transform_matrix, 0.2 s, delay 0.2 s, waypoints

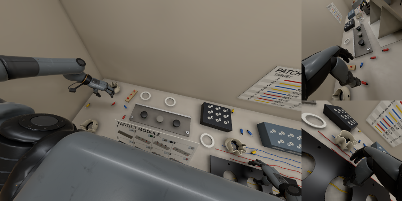R 259 -558 42, 0 0 -100, 100 2 0, 66, tips 17 5 124, 27 88 124, 6 88 125, -13 40 67. L 410 433 193, 0 0 -100, -36 93 0, 70, tips 17 -4 124, 27 -90 125, 6 -90 125, -13 -40 66. Base. Head 17 57. Camera 117 21 753, 52 16 -84, 29 -96 0
right matrix: -0.024 1.000 0.000 0.259 1.000 0.024 -0.001 -0.558 -0.001 0.000 -1.000 0.042; gripper: 0.066; thumb: 0.017 0.005 0.124; index: 0.027 0.088 0.124; middle: 0.006 0.088 0.125; ring: -0.013 0.040 0.067
left matrix: -0.932 -0.361 0.000 0.410 -0.361 0.932 0.003 0.433 -0.001 0.002 -1.000 0.193; gripper: 0.070; thumb: 0.017 -0.004 0.124; index: 0.027 -0.090 0.125; middle: 0.006 -0.090 0.125; ring: -0.013 -0.040 0.066
base: 0.000 0.000 0.000
head: 0.299 1.000

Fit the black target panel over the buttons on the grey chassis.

right matrix: -0.024 1.000 0.000 0.260 1.000 0.024 -0.001 -0.558 -0.001 0.000 -1.000 0.034
left matrix: -0.935 -0.355 -0.001 0.410 -0.355 0.935 0.001 0.433 0.001 0.002 -1.000 0.192
base: 0.000 0.000 0.001
head: 0.289 0.997
